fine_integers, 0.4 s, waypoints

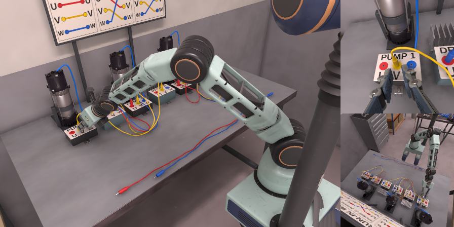R 706 340 77, 69 18 -70, 25 -97 -1, 22. Base. Camera -204 596 715, 65 -51 -56, -63 -77 -4
70580,34000,7656,-27791,-3449,-11746,2204,0,0,0

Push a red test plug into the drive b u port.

63572,26254,12464,-29082,-6244,-9908,2504,-3,16,0
